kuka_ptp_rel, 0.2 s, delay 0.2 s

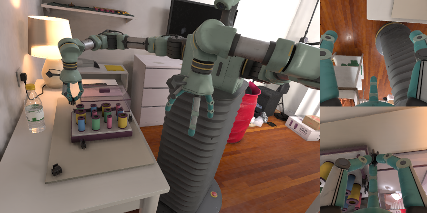R joints 76 73 -80 88 -127 104 -37, 455 -520 109, 1 -1 -100, -95 -32 0, 13, tips 0 -13 145, 13 7 146, -14 7 146. L joints 106 28 -90 108 -112 113 -47, 443 93 268, 0 0 -100, 0 -100 0, 142, tips 0 82 147, 71 -41 147, -71 -41 147. Torso joints 330. Base. Camera 950 280 553, -77 -46 -45, -56 81 14

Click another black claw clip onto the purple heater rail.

R: PTP_REL {A1 0.77, A2 0.35, A3 -0.88, A4 5.08, A5 -0.14, A6 0.59, A7 -7.44}
R: GRIP(0.2)
